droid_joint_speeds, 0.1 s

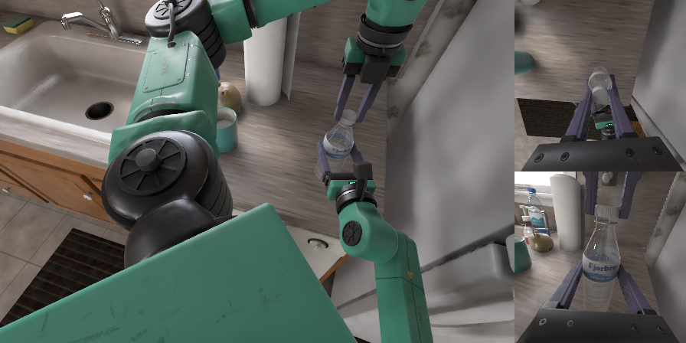R joints 23 -6 -55 77 -138 16 -27, 414 309 106, 46 87 -17, 89 -47 1, 60. L joints 96 74 -80 94 -87 105 76, 414 308 204, 0 0 -100, 82 -57 0, 30. Torso joints 830. Camera 86 66 542, 26 50 -82, 89 -46 0

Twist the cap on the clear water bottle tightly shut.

[0.00, 0.00, 0.00, 0.00, 0.01, -0.01, 0.00, 0.38, -0.09, -0.03, 0.10, -0.05, -0.02, 0.03, -2.11, 0.74, 0.001]
